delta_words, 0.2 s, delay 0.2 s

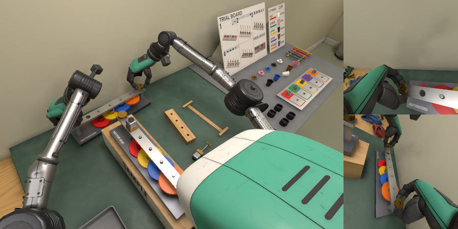R -88 526 613, 0 100 0, -99 0 -15, 22, tips 15 28 124, 24 65 125, 6 65 125, -10 41 64, -21 39 58. L -294 526 407, 0 100 0, 99 0 -16, 20, tips 14 -29 124, 24 -64 125, 6 -64 125, -10 -40 63, -21 -39 57. Base. Camera 621, 6 75 66, 100 -8 0

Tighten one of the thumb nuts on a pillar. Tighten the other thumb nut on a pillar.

R away 1 cw 12 close 15t501511497i499493498m500494498r500500497l501500497 L up 1 away 1 cw 13 close 15t502483495i499509498m500508497r500500495l500499496 B500500500
